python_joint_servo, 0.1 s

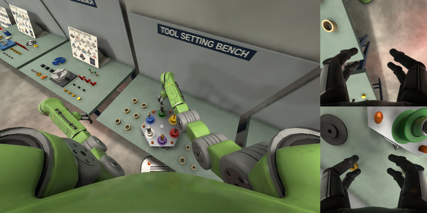R joints -16 26 22 46 142 115 39, 589 -46 119, 0 0 -100, -50 87 0, 66, tips 19 -41 146, 18 41 146, -18 41 146, -18 -40 146. L joints 51 -6 54 56 48 -131 -48, 361 535 160, 0 0 -100, -71 71 0, 71, tips 18 43 146, 18 -43 147, -18 -43 147, -18 43 147. Torso joints 841. Base. Head 0 60. Camera 101 2 870, 50 0 -87, 0 -100 0
right.servo_j([-0.287, 0.452, 0.378, 0.804, 2.482, 2.003, 0.673])
right.gripper.move(0.066)
right.move_thumb(0.019, -0.041, 0.146)
right.move_index(0.018, 0.041, 0.146)
right.move_middle(-0.018, 0.041, 0.146)
right.move_ring(-0.018, -0.040, 0.146)
left.servo_j([0.883, -0.107, 0.947, 0.976, 0.835, -2.286, -0.838])
left.gripper.move(0.071)
left.move_thumb(0.018, 0.043, 0.146)
left.move_index(0.018, -0.043, 0.147)
left.move_middle(-0.018, -0.043, 0.147)
left.move_ring(-0.018, 0.043, 0.147)
torso.move(0.841)
base.move(0.000, 0.000, 0.000)
head.move(-0.001, 1.048)

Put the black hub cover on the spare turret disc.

right.servo_j([-0.198, 0.471, 0.341, 0.780, 2.513, 1.936, 0.620])
right.gripper.move(0.067)
right.move_index(0.018, 0.042, 0.146)
right.move_ring(-0.018, -0.041, 0.146)
left.move_middle(-0.018, -0.044, 0.147)
